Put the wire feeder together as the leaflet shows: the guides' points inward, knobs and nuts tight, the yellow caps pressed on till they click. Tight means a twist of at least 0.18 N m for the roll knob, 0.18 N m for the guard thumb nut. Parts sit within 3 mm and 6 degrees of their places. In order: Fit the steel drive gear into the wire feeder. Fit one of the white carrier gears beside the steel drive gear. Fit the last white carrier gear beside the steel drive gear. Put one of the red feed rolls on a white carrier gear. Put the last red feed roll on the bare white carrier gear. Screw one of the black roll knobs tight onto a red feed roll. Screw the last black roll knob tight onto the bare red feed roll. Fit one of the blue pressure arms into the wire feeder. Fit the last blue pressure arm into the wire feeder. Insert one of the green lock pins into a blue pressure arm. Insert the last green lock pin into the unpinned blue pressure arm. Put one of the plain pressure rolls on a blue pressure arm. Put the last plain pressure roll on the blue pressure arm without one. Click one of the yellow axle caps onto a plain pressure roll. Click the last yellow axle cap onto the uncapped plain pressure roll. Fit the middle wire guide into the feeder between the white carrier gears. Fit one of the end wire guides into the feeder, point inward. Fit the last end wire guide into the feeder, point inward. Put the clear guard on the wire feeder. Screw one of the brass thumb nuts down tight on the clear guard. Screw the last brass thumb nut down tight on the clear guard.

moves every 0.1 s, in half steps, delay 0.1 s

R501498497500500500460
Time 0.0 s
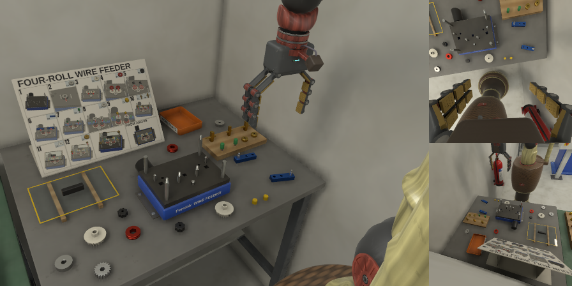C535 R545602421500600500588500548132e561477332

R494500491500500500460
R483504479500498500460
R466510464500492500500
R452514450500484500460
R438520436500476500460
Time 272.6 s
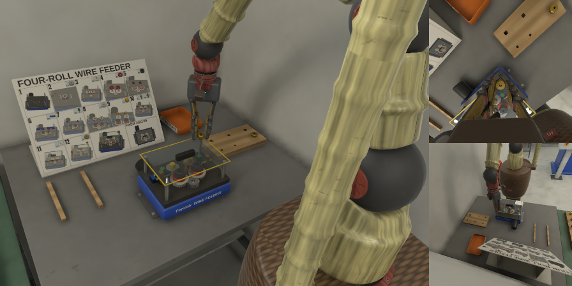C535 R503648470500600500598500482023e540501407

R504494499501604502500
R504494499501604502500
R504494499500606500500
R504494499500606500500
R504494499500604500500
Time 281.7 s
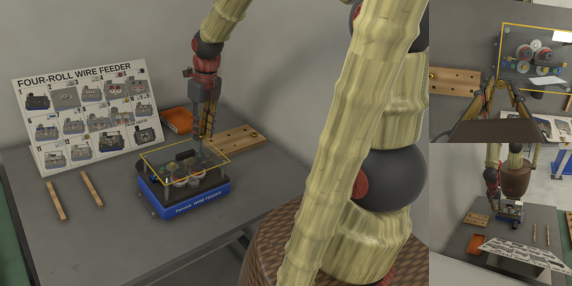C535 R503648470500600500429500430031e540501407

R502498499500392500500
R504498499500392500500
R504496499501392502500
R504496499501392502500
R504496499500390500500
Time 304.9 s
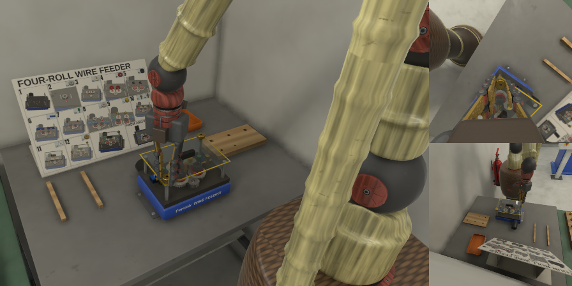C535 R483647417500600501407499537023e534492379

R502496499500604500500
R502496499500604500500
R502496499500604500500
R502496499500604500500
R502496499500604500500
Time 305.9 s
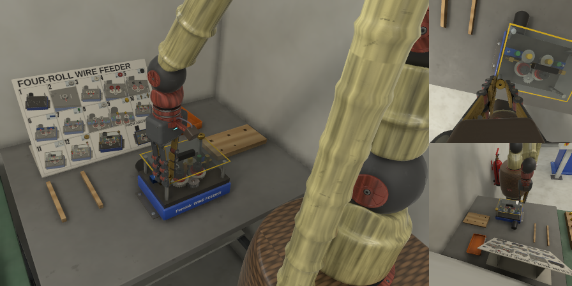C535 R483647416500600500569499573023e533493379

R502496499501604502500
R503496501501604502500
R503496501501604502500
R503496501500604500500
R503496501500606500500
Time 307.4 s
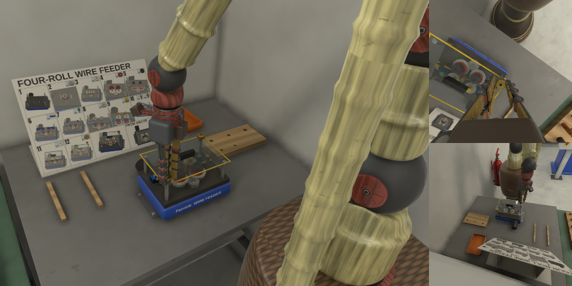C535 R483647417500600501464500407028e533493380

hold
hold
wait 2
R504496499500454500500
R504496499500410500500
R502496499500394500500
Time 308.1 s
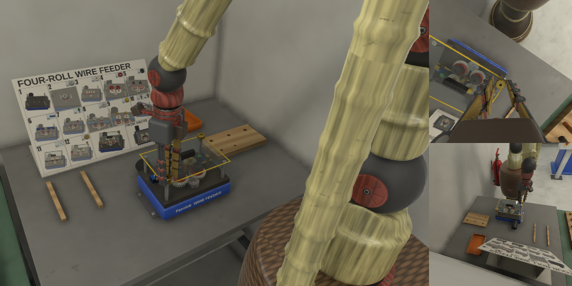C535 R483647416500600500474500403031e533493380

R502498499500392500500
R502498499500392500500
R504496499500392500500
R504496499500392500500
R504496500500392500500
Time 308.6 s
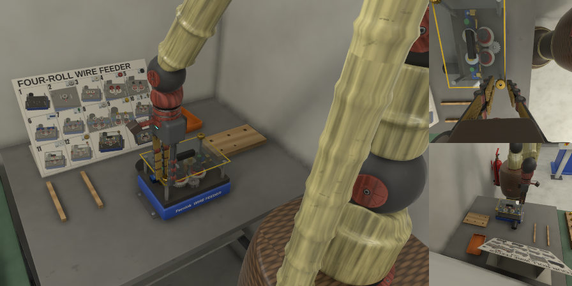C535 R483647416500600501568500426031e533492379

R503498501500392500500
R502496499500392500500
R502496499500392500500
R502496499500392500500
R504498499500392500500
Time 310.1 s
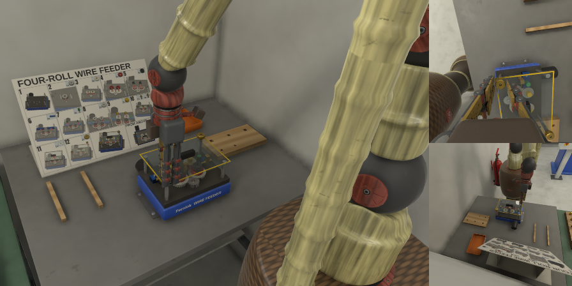C535 R483647417500600500441500581031e533492380

R504496499501392502500
R504496499501392502500
R504496499500392500500
R502498499500392500500
R502498499500398500485
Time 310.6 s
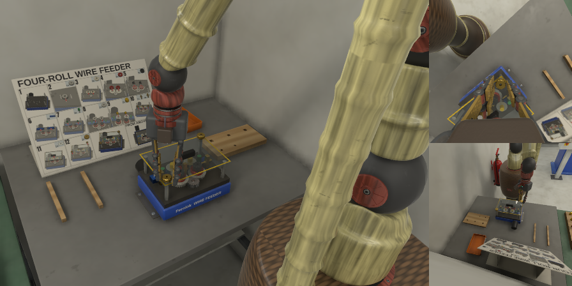C535 R483647416500600500400500493031e533492380

R502498499500422500500
R504498499500452500500
R504496499501476502500
hold
R504496500500508500500
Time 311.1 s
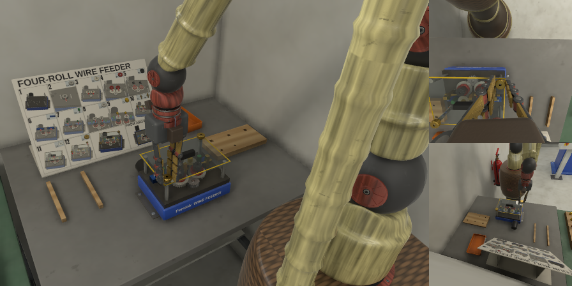C535 R483647416500600500423500436024e533493380

R504496500500524500500
R504496500500556500500
R504496500500588500490
R504496500500602500500
R504496500500606500500
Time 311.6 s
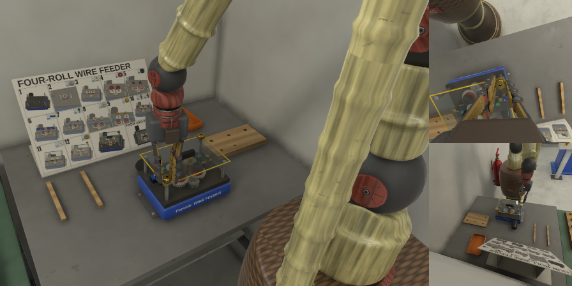C535 R483647416500600500405500469023e533492380

R504496499500606500500
R504496499500606500500
R504496499500606500500
R504496499500606500500
R504496499500606500500
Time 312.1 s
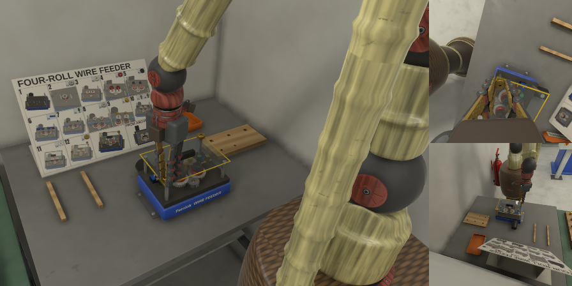C535 R483647417500600501421499562023e533493380

R504496499500604500500
R504496499500604500500
R504496499500604500500
R502496499500604500500
R502496499500604500500
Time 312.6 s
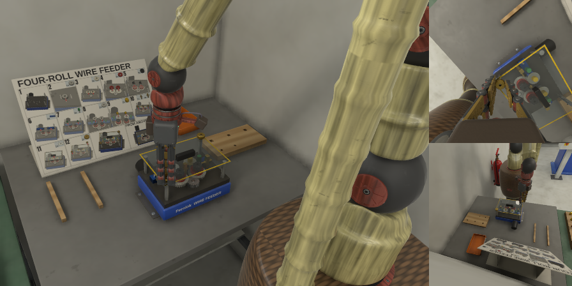C535 R483647417500600501508499600023e533493380

R502496499501604502500
R502496499501606502500
R502496499500606500500
R502494499500604500500
R502494499501604502500
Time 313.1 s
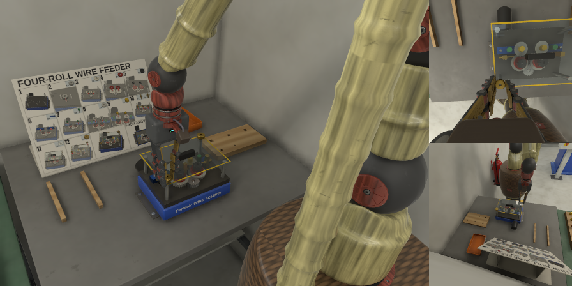C535 R483647416500600500587500549023e533493380

R502494499501604502500
R502494499500604500500
R502494499500604500500
R502494499501604502500
R503494501501604502500
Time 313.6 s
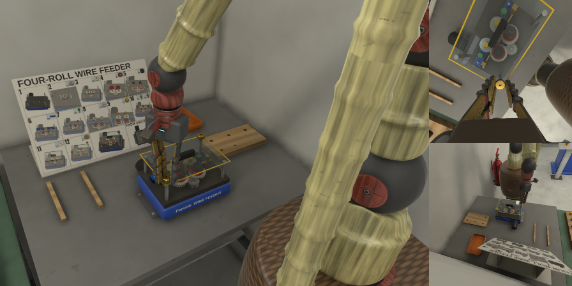C535 R483648416500600500590500456023e533493380

R503494501500606500500
R503494501500606500500
R503494501500604500500
R503494501500600500510
R503494501500588500508
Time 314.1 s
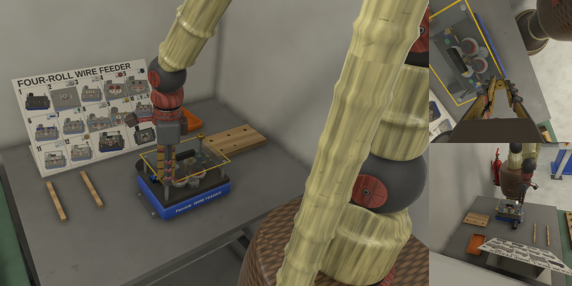C535 R483648416500600500513500401023e533493380

R503494501500570500500
R503494501500540500500
R503494501500514500500
hold
hold
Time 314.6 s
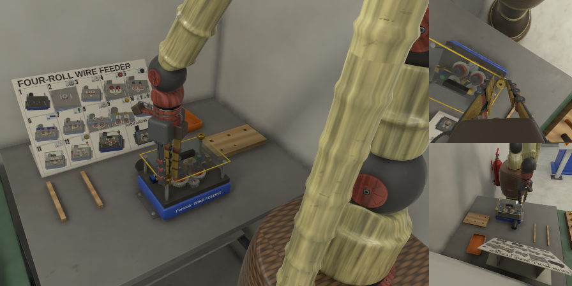C535 R483647417500600500462500408031e533492380

hold
hold
hold
hold
R504496499500456500500
R504496499500410500500
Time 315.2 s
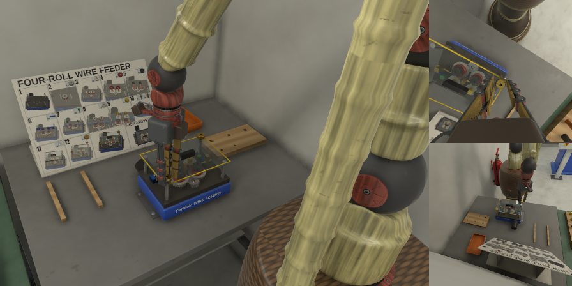C535 R483647417500600500462500407031e533493380

R504498499501394502500
R502498499501392502500
R502496499500392500500
R502496499500392500500
R504498499500392500500
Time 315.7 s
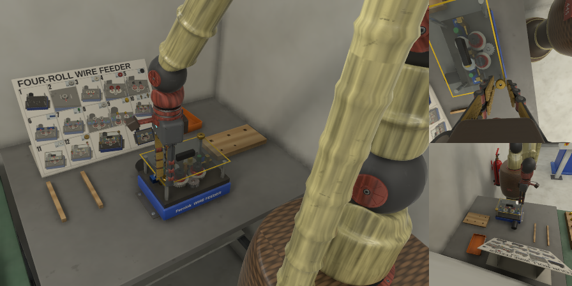C535 R483647416500600500552500414031e533493380

R504496499500392500500
R502496499500392500500
R503496501500394500500
R504498500500394500500
R504496499500392500500
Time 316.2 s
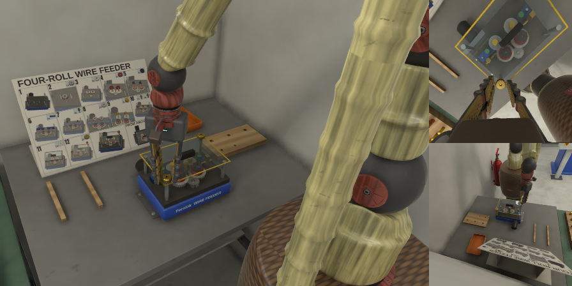C535 R483647417500600500600500498031e533493380

R504496499500392500500
R502496499501392502500
R502498499500392500500
R502498499500392500500
R502496499500392500500
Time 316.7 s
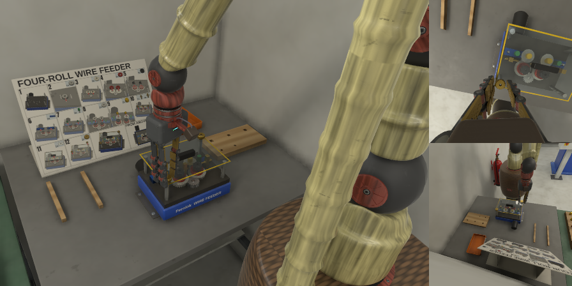C535 R483647416500600500555500583031e533493380

R504496499500392500500
R504496499500392500500
R502498499500394500500
R502498499501394502500
R502496499501392502500
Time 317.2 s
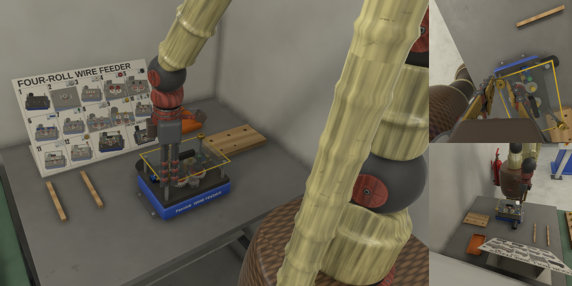C535 R483647416500600500459500591031e533493380

R504496499500392500500
R504496499500392500500
R502498499500392500500
R503496501500392500500
R502496499500392500500
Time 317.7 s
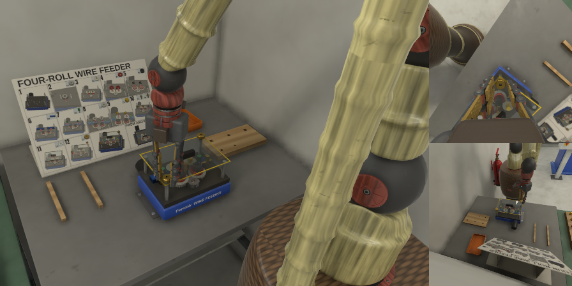C535 R483647416500600500401500514031e533493380

R504496499501398502485
R504498499501424502500
R504498499500452500500
R502498499500476500500
hold
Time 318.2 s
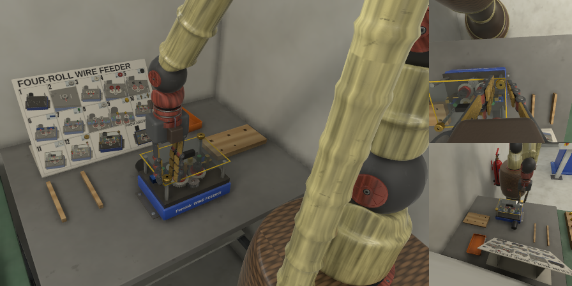C535 R483647416500600500420500440030e533493380

R503496501500506500500
R504496500500522500500
R504496500500556500500
R504496500500588500490
R504496500500604500500
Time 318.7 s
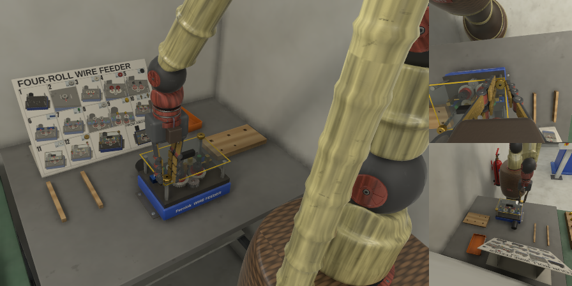C535 R483647416500600500412500453023e533493380

R504496500500606500500
R504496500500606500500
R504496499500606500500
R504496499500606500500
R504496499500606500500
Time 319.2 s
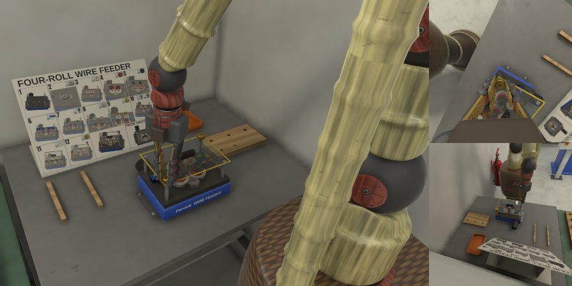C535 R483647417500600500411499546023e533493380

R504496499500606500500
R504496499500606500500
R504496499500604500500
R504496499500604500500
R504496499500604500500
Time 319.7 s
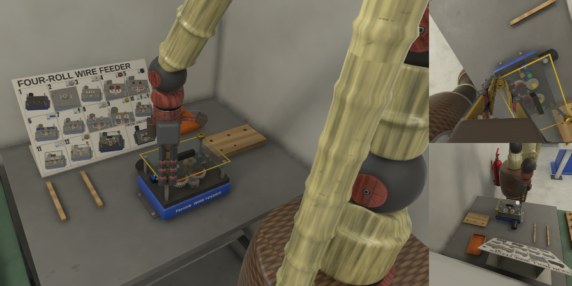C535 R483648417500600501489499599023e533493380

R502496499500604500500
R502496499500604500500
R502496499500606500500
R502496499500606500500
R502496499500604500500
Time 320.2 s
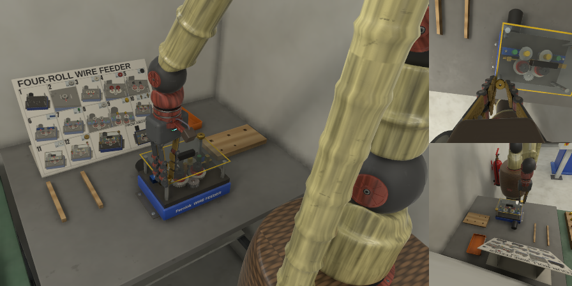C535 R483648417500600501576500564023e533493380

R502496499500604500500
R502496499501604502500
R502496499501604502500
R502496499500604500500
R502496499500604500500
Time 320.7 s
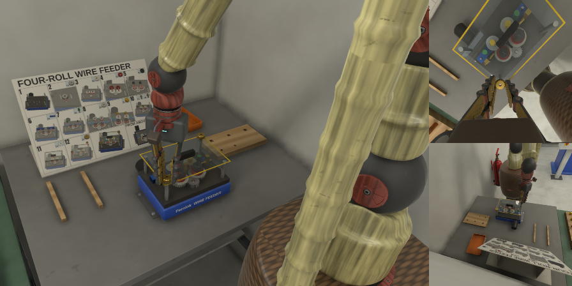C535 R483648416500600500596500473023e533493380

R502496499501604502500
R503496501501604502500
R503496501500606500500
R503496501500606500500
R503496501500602500510
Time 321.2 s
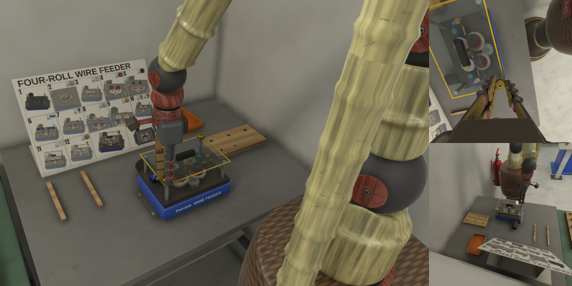C535 R483648416500600500531500405023e533493380

R503496501500588500508
R503496501500570500500
R503494501500540500500
hold
hold
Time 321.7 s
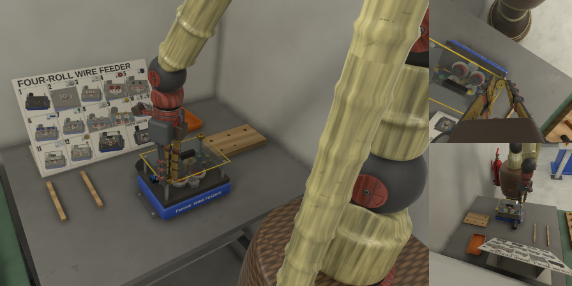C535 R483647417500600500462500408029e533493380

R503498497
hold
hold
hold
R504496499500456500500
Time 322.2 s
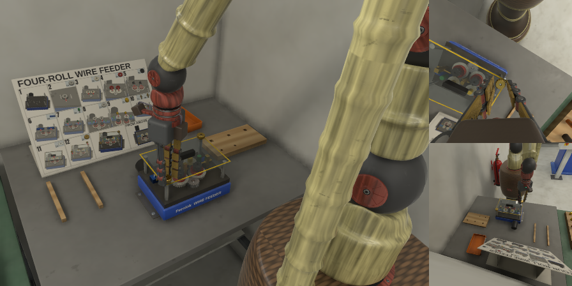C535 R483647416500600500461500408031e533493380

R504496499501410502500
R502498499501392502500
R503498501500390500500
R503496501500390500500
R502496499500392500500
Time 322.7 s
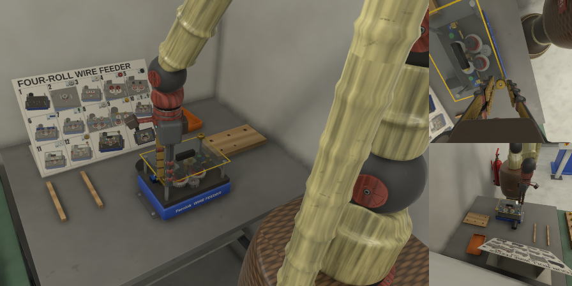C535 R483647417500600500543500410031e533493380

R504496499500392500500
R504498499500390500500
R504498499500390500500
R502496499500392500500
R502496499500392500500
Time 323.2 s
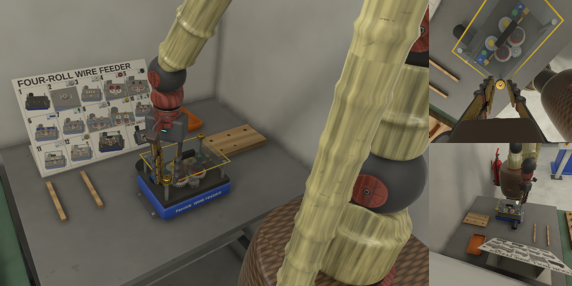C535 R483648416500600500599500489031e533493380

R502496499500390500500
R504498499500390500500
R504496499500392500500
R504496499500392500500
R502496499501390502500
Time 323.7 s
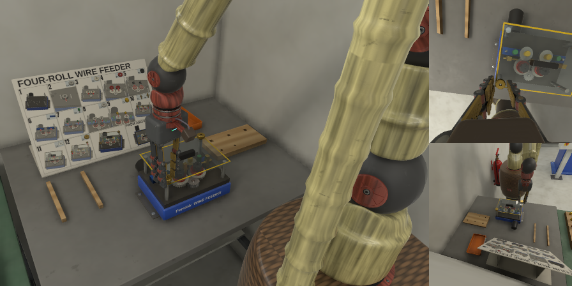C535 R483647416500600500561500579031e533493380

R503498501500390500500
R503498501500390500500
R502496499500392500500
R504496499500392500500
R504496499500390500500
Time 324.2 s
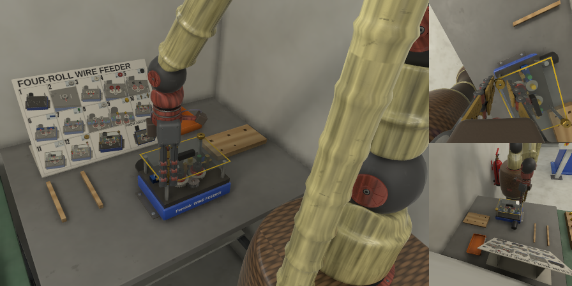C535 R483647417500600500465500594031e533493380

R502498499500390500500
R502498499500392500500
R502496499500396500482
R502496499501422502500
R504498499501452502500
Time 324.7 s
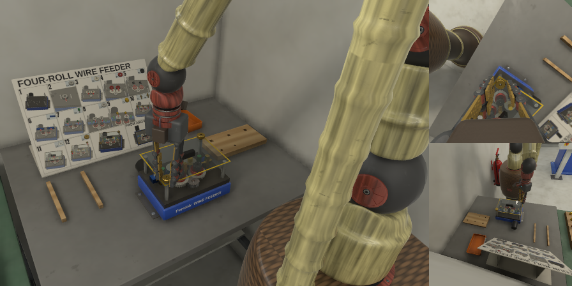C535 R483647417500600500403500522031e533493380

R504498499500476500500
hold
R502496499500508500500
R502496499500522500500
R502496499500554500500
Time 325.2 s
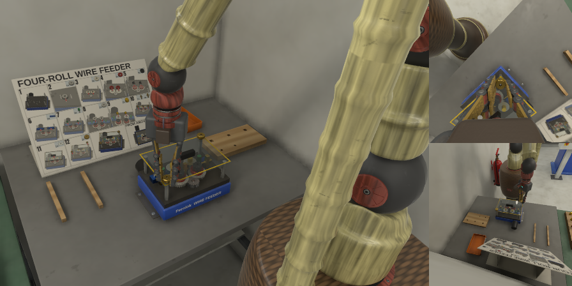C535 R483648416500600500401500511023e533493380

R502496499500586500500
R502496499500600500500
R502496499500602500500
R502496499501602502500
R502496499501602502500
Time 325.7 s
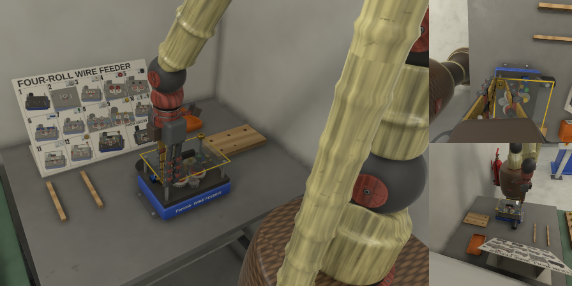C535 R483648416500600500440500580023e533493380

R502496499500602500500
R502496499500602500500
R502496499500602500500
R502496499500604500500
R502496499500604500500
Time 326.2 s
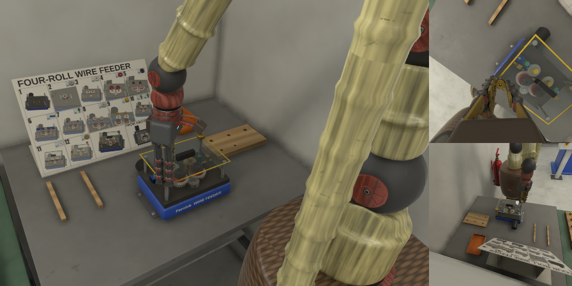C535 R483648416500600500531500595023e533493380

R502496499500602500500
R502496499500602500500
R503496501500602500500
R503496501500604500500
R503496501500602500500
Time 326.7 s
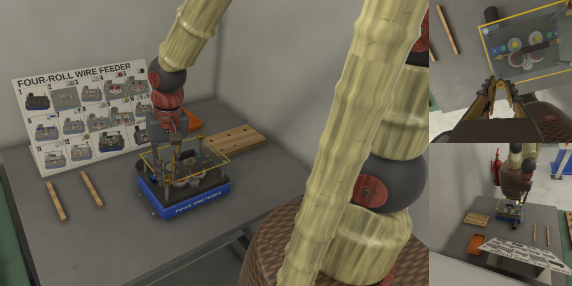C535 R483648416500600500595500530023e533493380

R502496499500594500500
R501496497503580501500
R502496499503560501500
R502496499501540502500
R503496501498522501500
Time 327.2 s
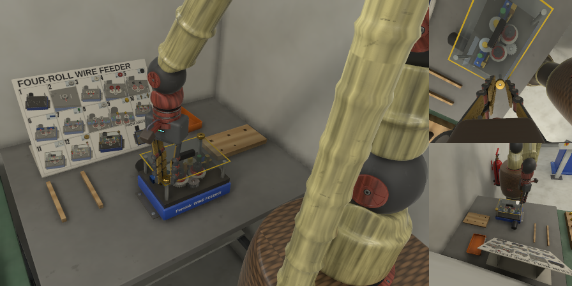C535 R483648416500600501592500460023e533493380

R503496501500508500500
hold
hold
R503496501501522502500
R503496501500542500500
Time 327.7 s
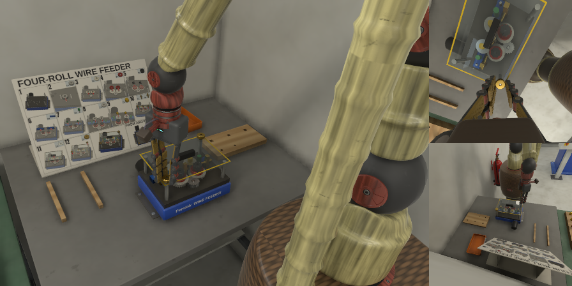C535 R483648416500600500588500453023e533493380

R503496503502540499500
R505496502502530499500
R504496500
R502496499500506500500
hold
